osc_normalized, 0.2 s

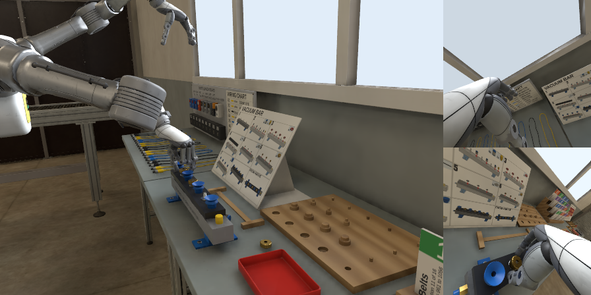R 521 -308 95, -1 -1 -100, 47 -88 1, 22, tips 14 25 134, 17 78 135, 7 48 74, -11 45 67. L 674 -29 506, 0 0 -100, -100 0 0, 104, tips 9 10 133, 25 -112 135, 6 -113 135, -11 -113 131. Camera 85 -1242 415, 51 82 -24, 84 -54 -5

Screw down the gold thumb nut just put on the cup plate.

[0.000, 0.000, 0.000, 0.002, 0.002, 0.171, 0.60, 0.000, 0.000, 0.000, 0.000, -0.007, 0.001, 0.000, -0.005, 0.015, 0.000, -0.003, 0.011, 0.000, 0.000, 0.000, 0.000, 0.000, 0.000, -1.00, 0.000, 0.000, 0.000, 0.000, 0.000, 0.000, 0.000, 0.000, 0.000, 0.000, 0.000, 0.000]
